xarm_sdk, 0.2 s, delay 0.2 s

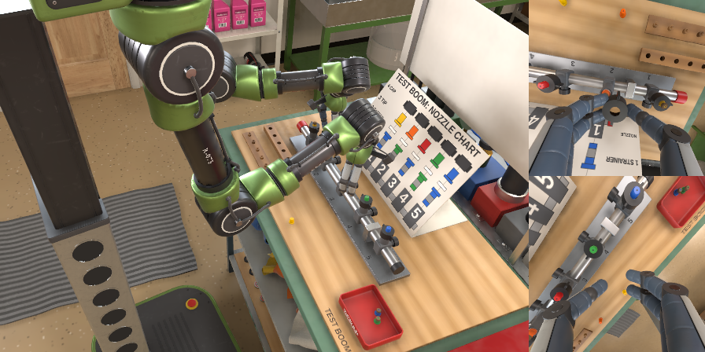R 520 -188 1047, -12 -9 -99, -80 -58 16, 25, tips 0 -21 145, 12 21 147, -12 20 146. L 602 30 1041, 0 0 -100, 6 100 0, 23, tips 0 20 144, 12 -20 146, -12 -20 146. Base. Camera -94 -806 1904, 36 61 -70, 88 -48 3
right.set_servo_cartesian([520.1, -188.5, 1046.9, 171.1, -0.1, -53.8])
right.set_gripper_position(168)
right.move_thumb(0.0, -21.4, 145.4)
right.move_index(11.5, 20.9, 146.7)
right.move_middle(-11.5, 20.3, 146.4)
left.set_servo_cartesian([601.8, 30.2, 1041.1, -179.9, 0.1, 176.7])
left.set_gripper_position(152)
left.move_thumb(0.0, 19.6, 144.4)
left.move_index(11.5, -20.1, 146.4)
left.move_middle(-11.5, -20.1, 145.9)
base.move(0.0, 0.0, 0.0)

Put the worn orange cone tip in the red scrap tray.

right.set_servo_cartesian([544.2, -126.4, 1046.1, 171.0, 0.0, -47.7])
right.set_gripper_position(167)
right.move_thumb(0.0, -22.1, 145.4)
right.move_index(11.5, 20.8, 146.7)
right.move_middle(-11.5, 19.7, 146.1)
left.set_servo_cartesian([609.0, 101.8, 1043.3, -180.3, -0.1, 158.2])
left.set_gripper_position(54)
left.move_thumb(0.0, -4.5, 134.3)
left.move_index(11.5, 0.3, 138.8)
left.move_middle(-11.5, -1.4, 138.8)
base.move(0.0, 0.1, 0.0)
